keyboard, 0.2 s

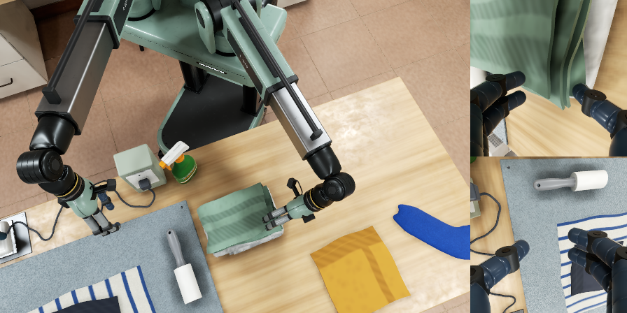R -324 854 154, 22 95 -21, 30 -27 -92, 40, tips 0 -29 146, 12 28 146, -12 28 146. L 96 1040 170, -56 80 -22, 75 60 28, 49, tips 0 34 146, 12 -32 146, -12 -32 147. Camera 2008, -2 94 34, 100 2 0

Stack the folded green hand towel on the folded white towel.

L> a1 r2 k1 j3 x1
